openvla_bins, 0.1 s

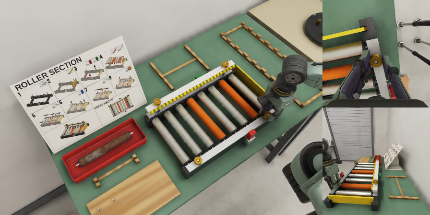R 402 22 1022, 2 55 84, 36 77 -52, 26. Base. Camera 1815, -2 -55 -84

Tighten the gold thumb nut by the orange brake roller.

129 128 128 129 129 129 34 128 128 128
